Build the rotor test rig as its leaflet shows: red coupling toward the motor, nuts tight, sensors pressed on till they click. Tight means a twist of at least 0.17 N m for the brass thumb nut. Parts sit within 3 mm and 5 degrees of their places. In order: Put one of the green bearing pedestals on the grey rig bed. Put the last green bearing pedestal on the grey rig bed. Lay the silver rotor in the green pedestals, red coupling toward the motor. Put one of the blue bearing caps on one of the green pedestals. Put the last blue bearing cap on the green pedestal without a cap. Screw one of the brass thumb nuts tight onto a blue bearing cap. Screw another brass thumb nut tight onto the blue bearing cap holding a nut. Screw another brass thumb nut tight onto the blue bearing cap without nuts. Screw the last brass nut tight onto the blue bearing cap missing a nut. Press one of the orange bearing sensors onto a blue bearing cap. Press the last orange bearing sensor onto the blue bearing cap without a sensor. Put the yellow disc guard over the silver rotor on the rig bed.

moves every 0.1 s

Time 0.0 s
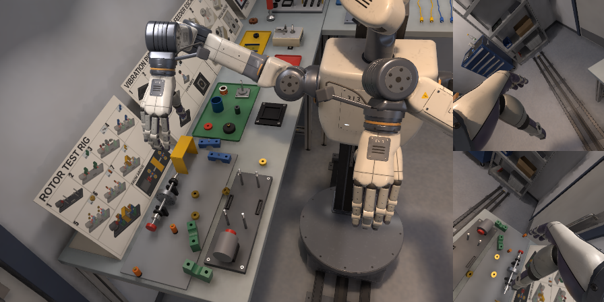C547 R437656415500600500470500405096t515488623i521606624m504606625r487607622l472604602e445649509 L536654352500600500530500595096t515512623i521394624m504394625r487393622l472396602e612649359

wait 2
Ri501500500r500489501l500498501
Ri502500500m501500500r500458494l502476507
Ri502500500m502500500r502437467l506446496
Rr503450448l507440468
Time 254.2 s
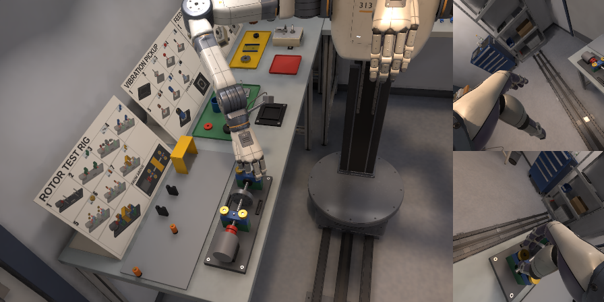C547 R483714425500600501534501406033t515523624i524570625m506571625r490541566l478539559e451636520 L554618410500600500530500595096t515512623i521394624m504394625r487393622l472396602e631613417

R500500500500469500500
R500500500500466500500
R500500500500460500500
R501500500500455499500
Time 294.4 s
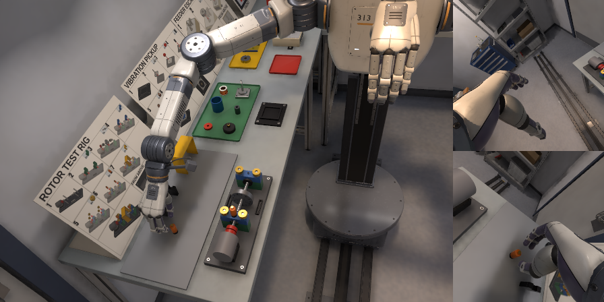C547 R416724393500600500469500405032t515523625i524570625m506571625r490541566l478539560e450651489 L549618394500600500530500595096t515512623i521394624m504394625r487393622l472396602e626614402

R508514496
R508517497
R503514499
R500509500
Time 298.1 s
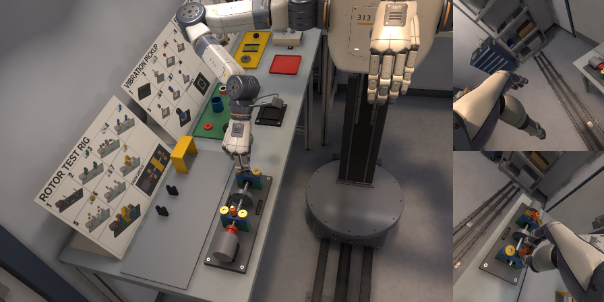C547 R477708427500600500469500405008t516537624i524561625m507559625r489542556l478541551e446643523 L549619394500600500530500595096t515512623i521394624m504394625r487393622l472396602e626613402

hold
hold
R500501500
R500504500
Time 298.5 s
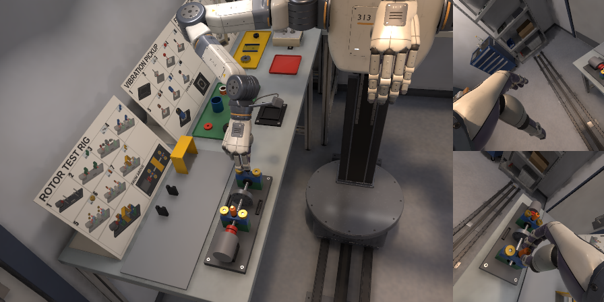C547 R477708427500600500470500405008t516537624i524561625m507559625r489542556l478541551e446643523 L549618394500600500530500595096t515512623i521394624m504394625r487393622l472396602e626613402

R500506500
R500506500
R500506500
R500506500
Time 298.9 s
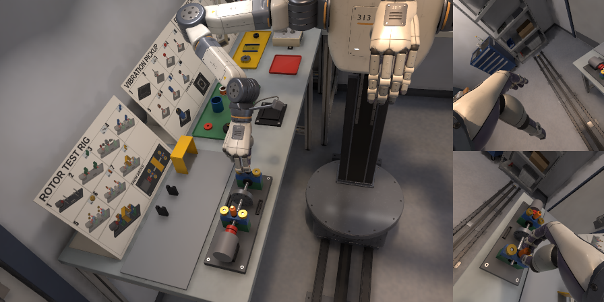C547 R477711427500600500470500405008t516537624i524561625m507559625r489542556l478541551e446644523 L549618394500600500530500595096t515512623i521394624m504394625r487393622l472396602e626613402

R500506500
R500506500
R499506500
R499507500
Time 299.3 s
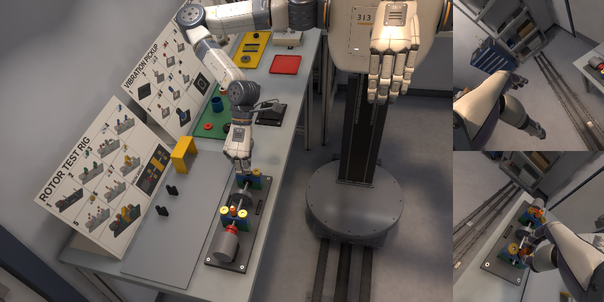C547 R477713427500600500470500405008t515537624i524561625m507559625r489542556l478541551e446644522 L549618394500600500530500595096t515512623i521394624m504394625r487393622l472396602e626613402

R500507501
R500507500500500500500
R500500499
hold
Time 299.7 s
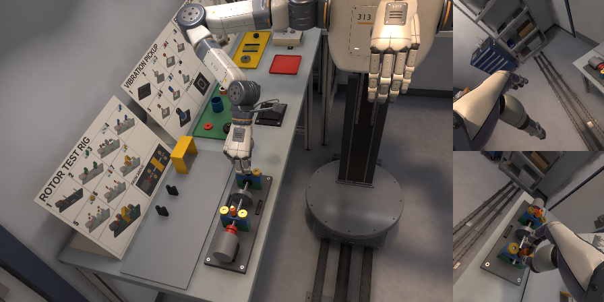C547 R477713427500600500470500405008t515536624i524560625m507559625r489542556l478541551e446644522 L549618395500600500530500595096t515512623i521394624m504394625r487393622l472396602e626613402

hold
hold
Ri498492497m499493497r500501500
hold
Rt501510497i499496499m500496499
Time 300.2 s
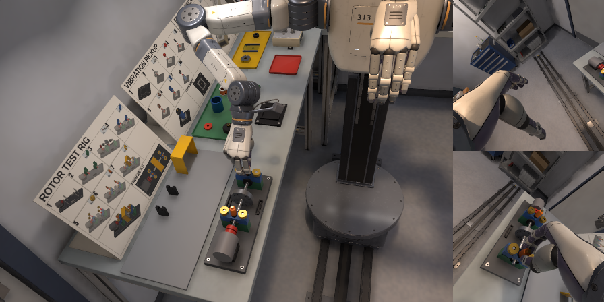C547 R477713427500600500470500405009t515535625i523561625m506558625r490543556l478541551e446644522 L549618394500600500530500595096t515512623i521394624m504394625r487393622l472396602e626613402

Rt501500500i501500500m501500500r500499500
Rt500498500i501502500m501502500
Rt500496500i500504500m500505500
R500501500t500490499i500510500m500510500r500499502l500499501
Rt500490499i500507500m500510500r500500504l501497503
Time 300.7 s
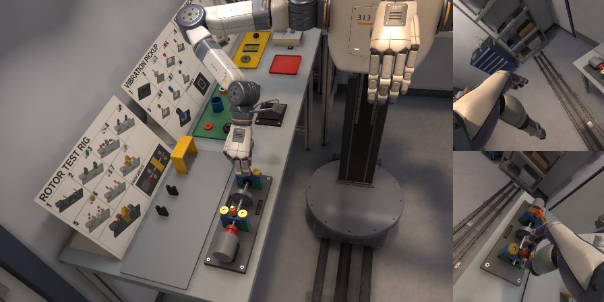C547 R477713427500600500470500405024t515528624i524568625m507566625r490542557l478541552e446644522 L549618394500600500530500595096t515512623i521394624m504394625r487393622l472396602e626613402

Rt500494500i500503500m500505500r500499503l501498505
Rr500499506
R499494501
R499484501500501500500t500501500r500499504l500500502
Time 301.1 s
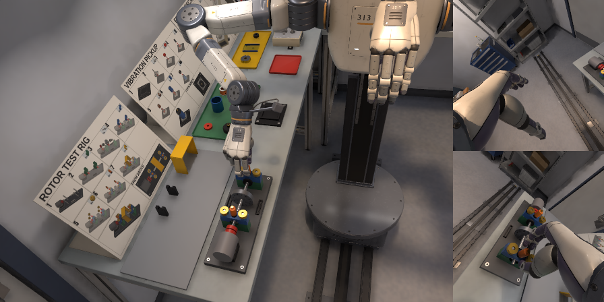C547 R476712427500600500470500405029t515524625i524568625m507569625r490540564l479539556e446644523 L549618394500600500530500595096t515512623i521394624m504394625r487393622l472396602e626613402

R490481506499508500500r500500502
R476487515499521501500r500500502l500500502
R463496523500531501500
R456500526500536501500l501500502
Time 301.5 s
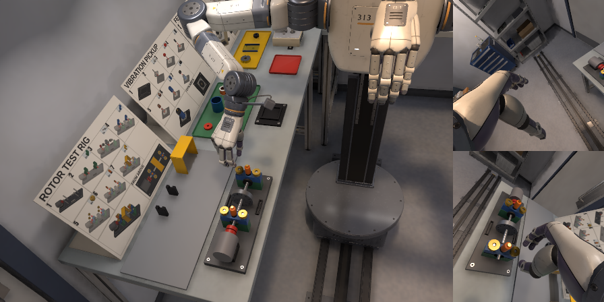C547 R466707434499600499442499418029t515525624i524568625m506569625r490540566l478539558e446643528 L549618394500600500530500595096t515512623i521394624m504394625r487393622l472396602e626613402

R454502527500538501500
R454503528500539501500
R454503527500539501500
R454502527500539501500
